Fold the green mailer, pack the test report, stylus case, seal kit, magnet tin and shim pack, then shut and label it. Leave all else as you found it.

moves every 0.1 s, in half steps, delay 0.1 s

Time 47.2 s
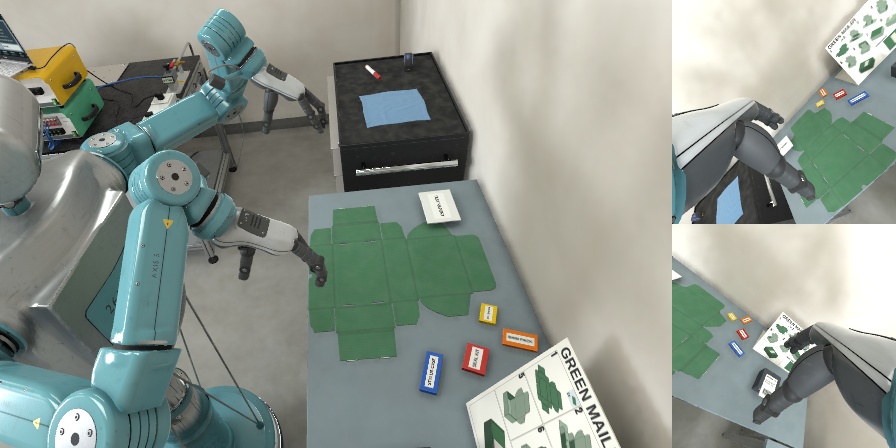C546 R475631348500600500600500495096t515488623i521606624m504606625e437622290 L472627443500600500400500505096t515512623i521394624m504394625e423632489

B503561514
B503564515
B504564516
B504562515
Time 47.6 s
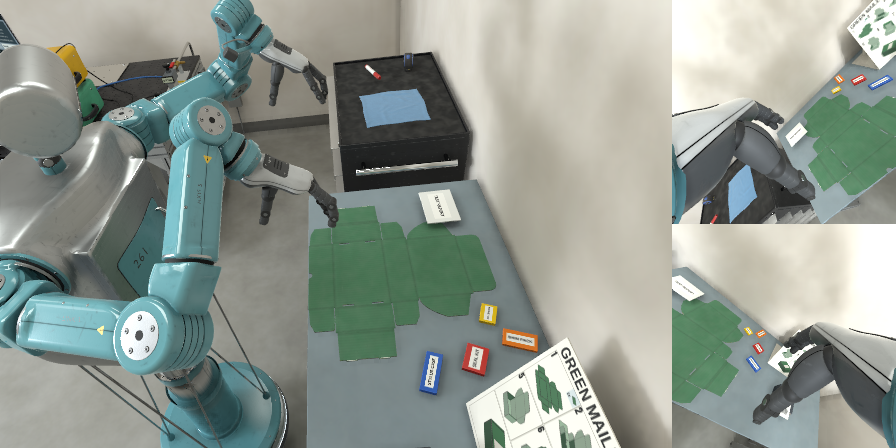C546 R479631380500600500600500499096t515488623i521606624m504606625e443622319 L471627474500600500400500501096t515512623i521394624m504394625e421632518

B503557514
B503551512
B502543510
B502533508
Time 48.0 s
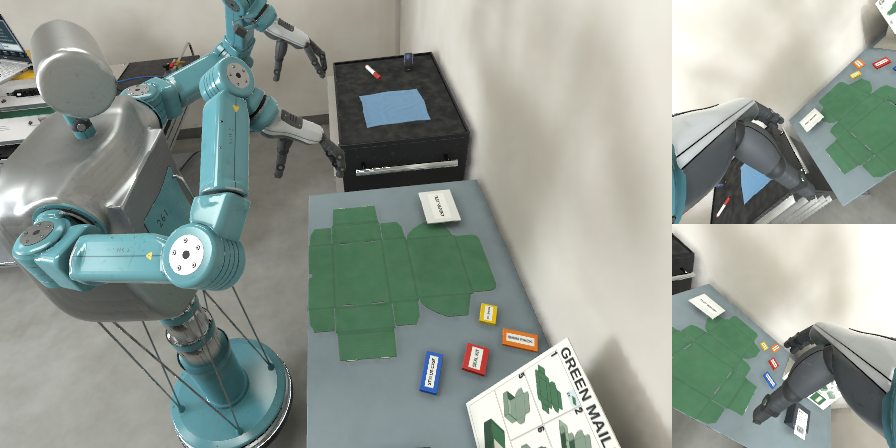C546 R481631411500600499600500503096t515488623i521606624m504606625e448622349 L470628505500600500400500496096t515512623i521394624m504394625e417632546

B501522506
B501510503
hold
hold
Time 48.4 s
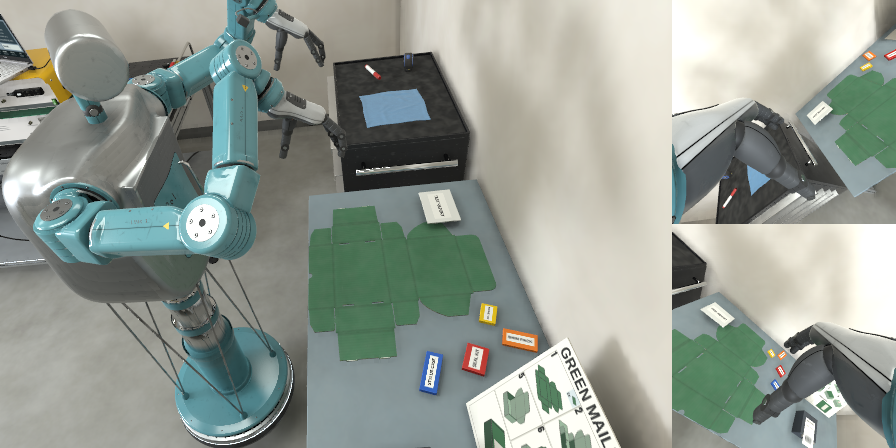C546 R482631424500600499600500505096t515488623i521606624m504606625e450622361 L468628518500600500400500494096t515512623i521394624m504394625e415632558

hold
hold
hold
hold
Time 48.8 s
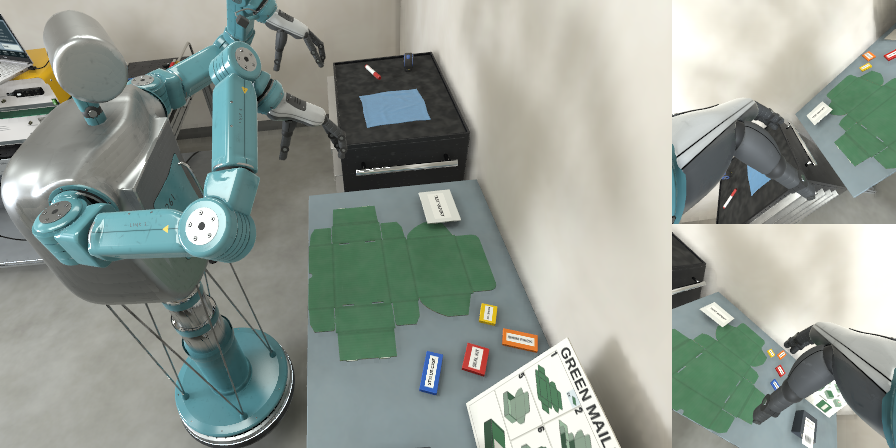C546 R482631423500600500600500505096t515488623i521606624m504606625e450622360 L468627516500600500400500494096t515512623i521394624m504394625e415632557

hold
R531538471497492503500t500503501i500497501m500496500e490502454 L535540486503502503500e497500503
R561576443495484504500t500504501i500495501m500495500e478514419 L567582474502504506500e505504496
R574594424495480507500t500505501m500495500e478538416 L582604470504504507500e517524486
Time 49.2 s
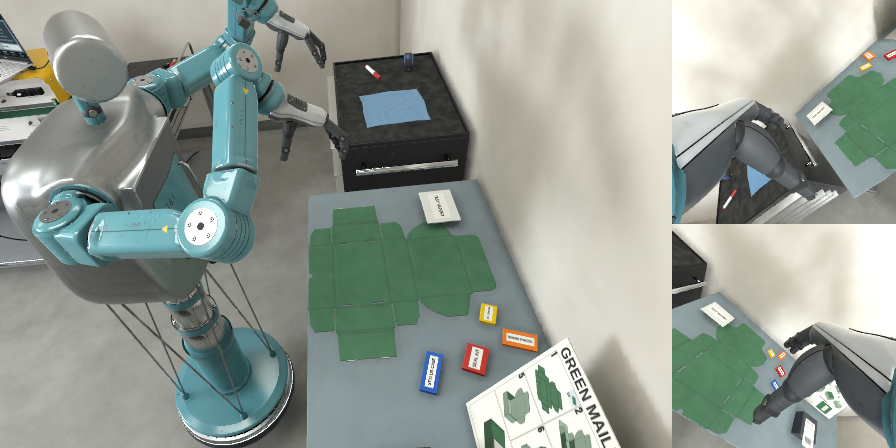C546 R484634421500600499600500507096t515489623i521605624m504605625e449622357 L471630516499600501400499495096t515512623i521394624m504394625e415632557

R570594425496480508500i500498500m500499500e481552437 L579604470504506507500e527536477
R564596433497482505500t500506501i500497501m500498500 L570604474502506506500e528542474
R556596439495482504500t500501500i500499500e483558462 L563604478503504503500e523540475
R550598444495484504500 L559604476503504503500
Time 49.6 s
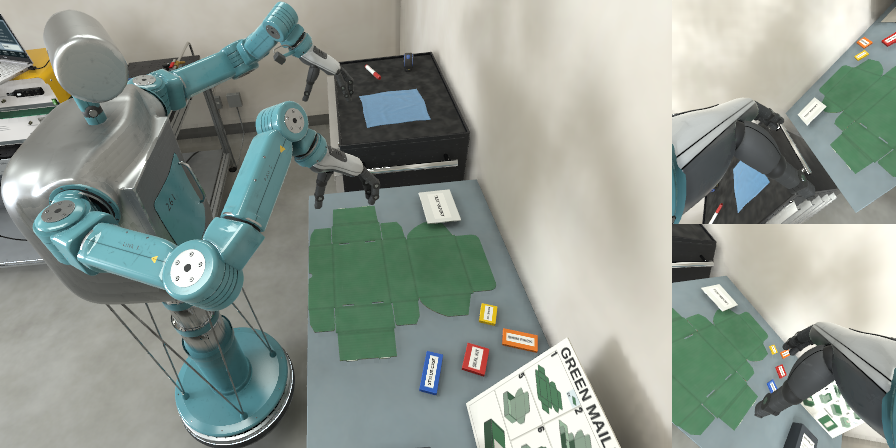C546 R498654406495600495598506521091t515495625i521600626m504601625e445631343 L487652510493600503400493499096t515512623i521394624m504394625e420638553

R548600449497484503500 L557604475504504505500
R545600454497486503500 L553606479503504503500
R539604459497486503500 L544608481503502503500
R533604464497486503500 L537608482503502503500
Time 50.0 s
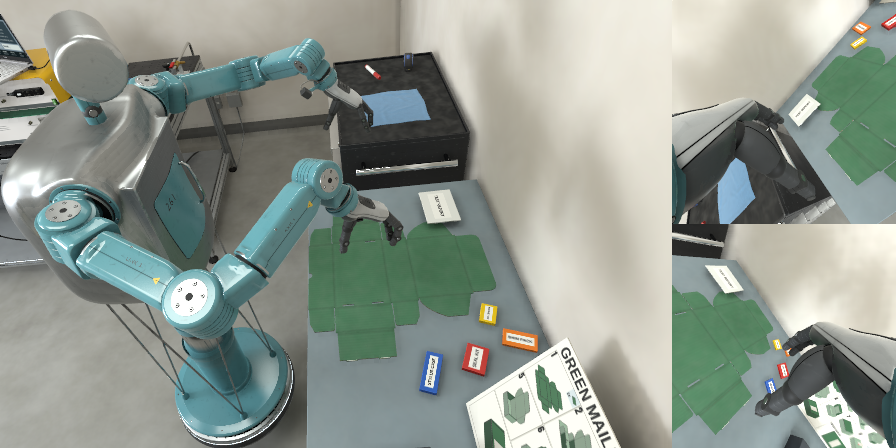C546 R509675395493599491594510532090t515495624i521599625m504600625e442642339 L498674505490599506401489501096t515512623i521394624m504394625e425646547

R528606468498486501500 L532608478
R525608474498486501500 L529608478501502502500
R522608476498488501500 L528610481501502502500
R516610481498488501500e496536514 L524610485
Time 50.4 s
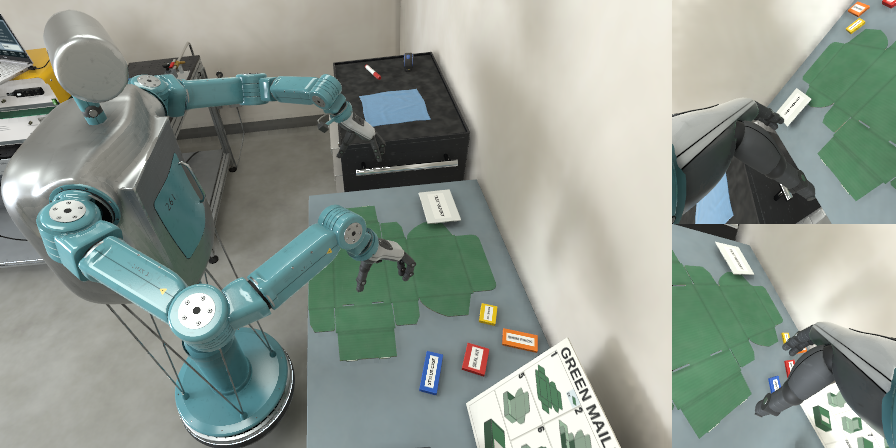C546 R515697388492599489590512542090t515495624i521599625m504600625e440651339 L505696501487599507401487502096t515512623i521394624m504394625e428655540

R511612485497488500500 L515612487500502500500
R507610489499490498500 L507612489
R503606495502490499500 L502612490
R500604497500492500500 L496608493
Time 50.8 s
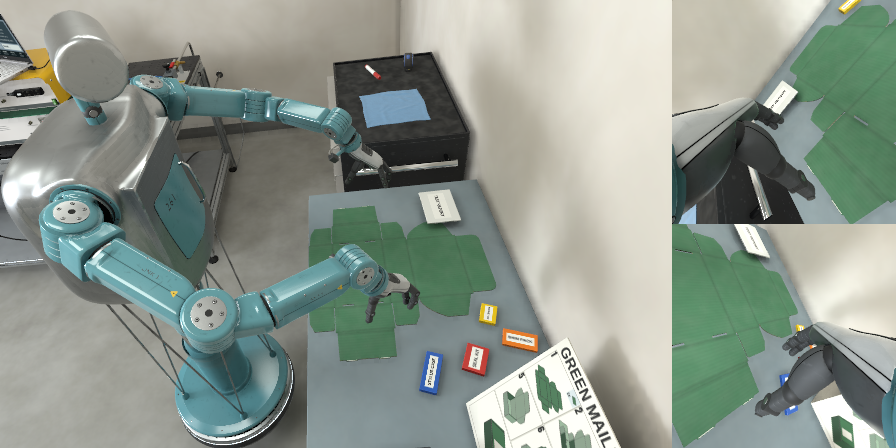C546 R518721384492599487586514549090t515494624i521599625m504600625e440660344 L509719498486599508401486503096t515512623i521394624m504394625e429665533

R497596500499492498500 L494596492
R497566503 L493566495
R498532501 L497534497
R500510500 L502512499
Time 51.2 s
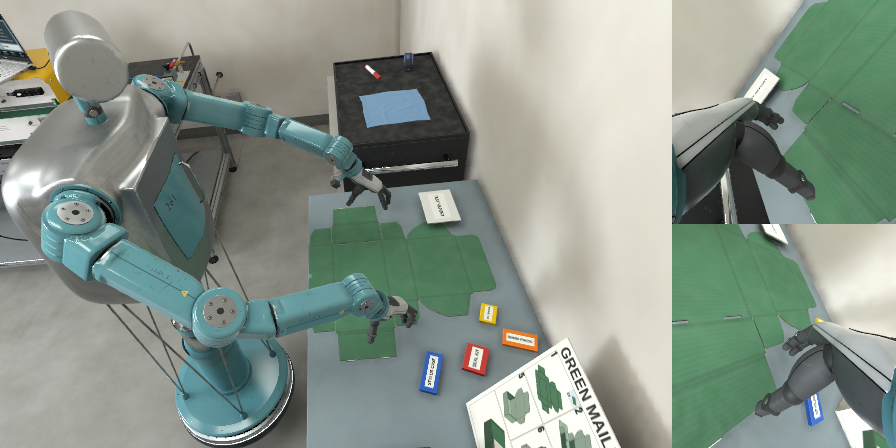C546 R517740384493599486583514554090t515495624i521599625m504600625e439668351 L508739497486599508401486503096t515512623i521394624m504394625e427673528

hold
L500500500
hold
R500502500 L499502498
R497518500 L498520494
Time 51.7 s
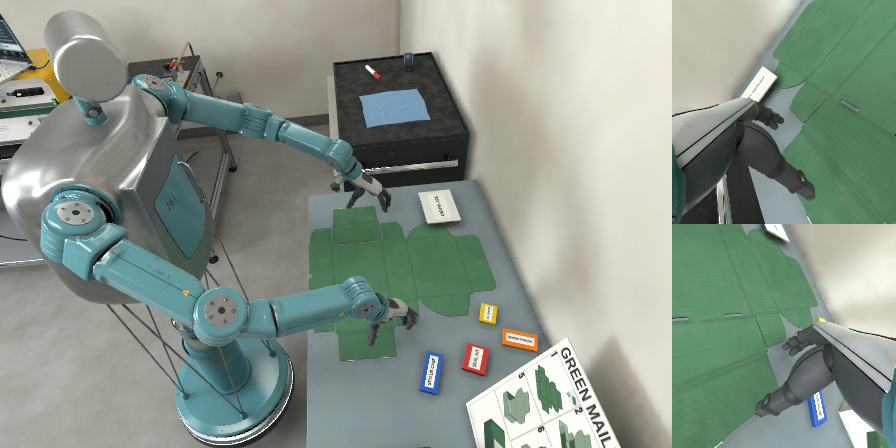C546 R517741384493599486583513553090t515495624i521599625m504600625e439669351 L508740497486599508401486503096t515512623i521394624m504394625e427673527

R494536500 L497536490
R493536501 L495536491
R494524505 L494526492
R482512510 L484514490
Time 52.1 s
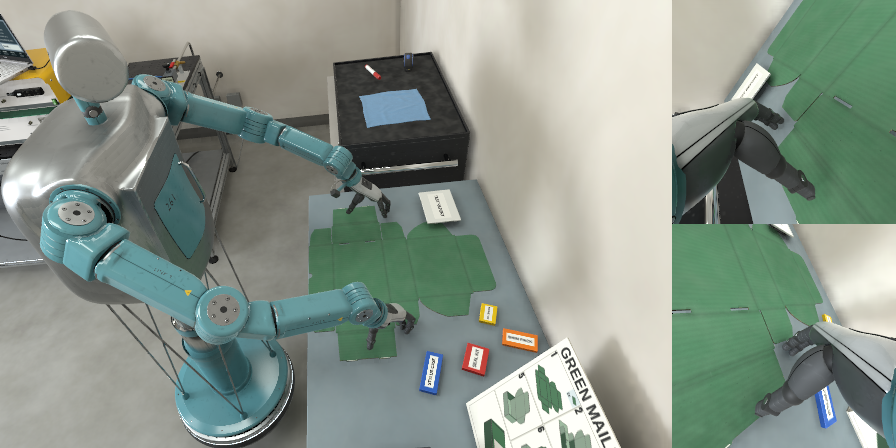C546 R516747384493599487583513553090t515494624i521599625m504600625e438671354 L507746495486599508401486503096t515512623i521394624m504394625e427675524

R468506514 L469506485
R455506509500496503500e481502459 L449502486501498502500e475506532
R449504504500494503500 L435502492501494502500
R447504503500492503500 L431502499498494501500
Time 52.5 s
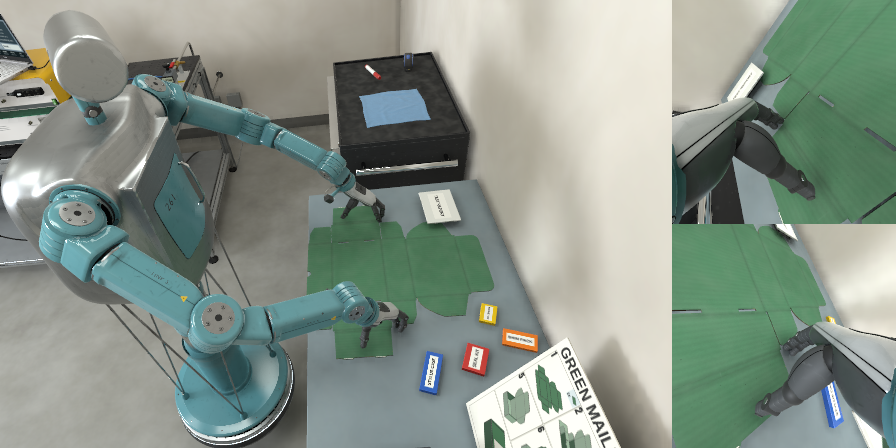C546 R511748386494599487583512554091t515494624i520600625m504600625e435672349 L501748493487599508401487503096t515512623i521393624m504393625e423677527

R449504502500494503500 L429504500498494501500
R452504502500494503500m501499500 L431506499500494503500m500504501
R453504500500494503500i501500500 L432506497500494503500
R456502501500494503500m501498501 L435506498500494503500m501504501
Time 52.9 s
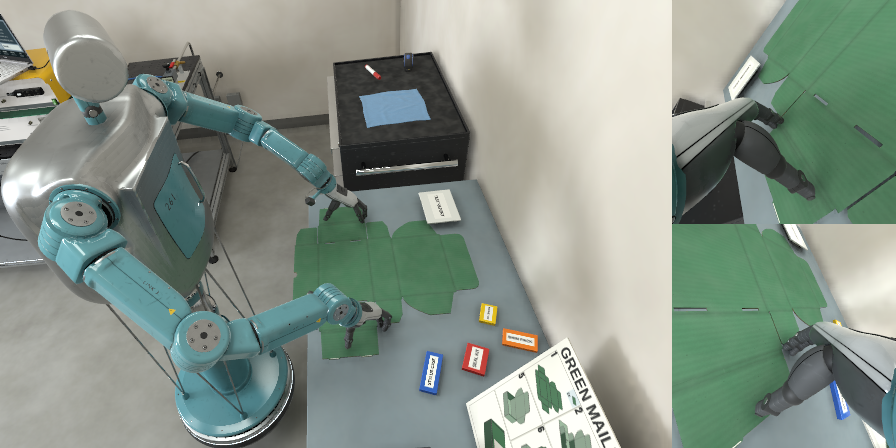C546 R501748386495599487581512558090t515494624i521600625m504600625e430672340 L487748492487599507401487498096t515512623i521394624m504391625e415680536

R457502502500494503500i501499500 L438506501500494503500m501504501
R461502504500494503500 L442506502501494504500m501504501
R463504503500494503500m500499500 L446506501500496506500m501504501e477498519
R466504503 L450506500500496506500m501505501e480496517
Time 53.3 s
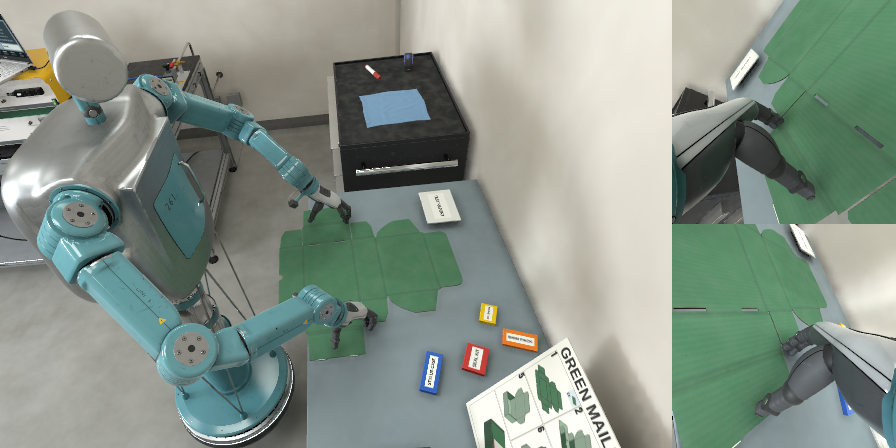C546 R492748387495599487578512561090t515494624i521599625m505599626e425673334 L473748492487599507401488493096t515512623i521394624m504393625e406681542

R471502503498496501500 L457502499e483498514
R487490500 L477490504500498503500e492494512
R500476497 L498476510
R504470505500496500500m500501500 L516468513494498502500m499500500
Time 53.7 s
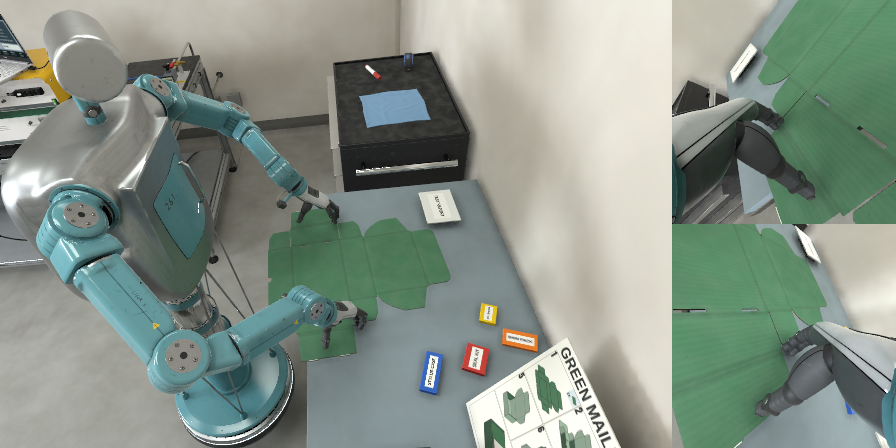C546 R488747387495599486577513563089t515494624i521599625m504598625e424672332 L467747492486599507401487492096t515512623i521394624m505396626e404680545

R497476518500494497500 L520470512485494504500m499497500
R486482546499486493500 L523472515471490503500
R477486575501478489500 L526474515457486505500
R468490601500470484500e512514527 L530478517447484506500
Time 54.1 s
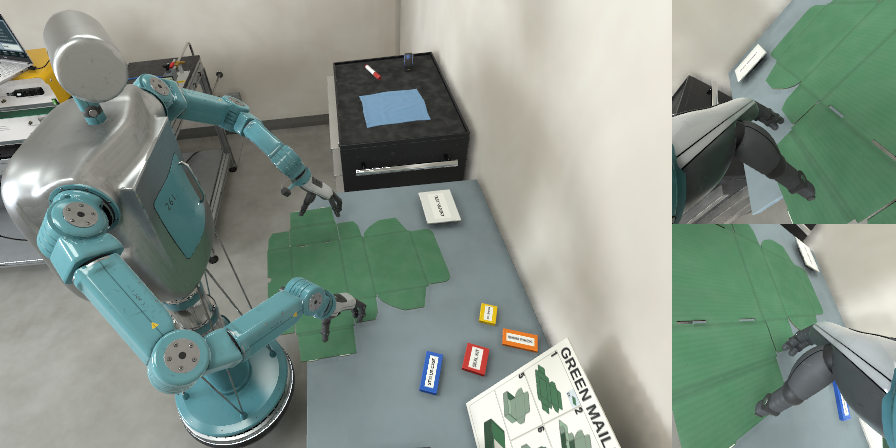C546 R487742391498599486574511567090t515494624i522599625m504599625e424671331 L470740494484599495402484490096t515512623i521394624m504395626e404677548

R464492612500466482500 L533480517440480506500
R460490613502464480500 L534484516437478506500
R454492607502466480500 L534488513437478506500
R455494589501472483500 L534494513441480505500
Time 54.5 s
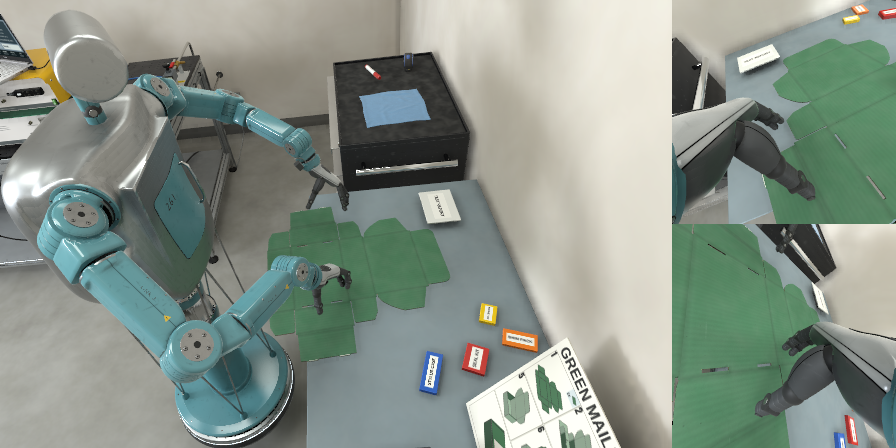C546 R481740414514598488557502582090t515494624i522599625m504599625e427675339 L477736496483587453405474485096t515512623i521394624m504394626e400673553

R456496566501480489500 L536502511447480503500
R460504536500490494500 L539508509450480503500
R465516514502496499500 L539512506451480505500
R466532497 L541518505451480505500
